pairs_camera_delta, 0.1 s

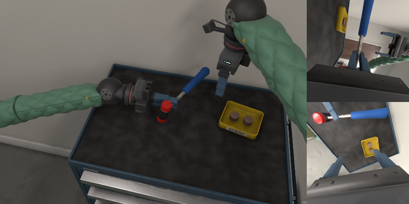R 204 -63 793, 0 65 76, 49 -66 57, 96. L 63 2 894, 97 18 -15, 0 -64 -77, 10. Camera 817, 0 -64 -77

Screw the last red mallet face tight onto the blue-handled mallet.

R: position x=+37 y=-8 z=+0 rotation rx=+0.3 ry=+0.1 rz=-0.1 grip=+3 | L: position x=+0 y=+0 z=-1 rotation rx=+0.4 ry=+0.4 rz=-0.3 grip=-10
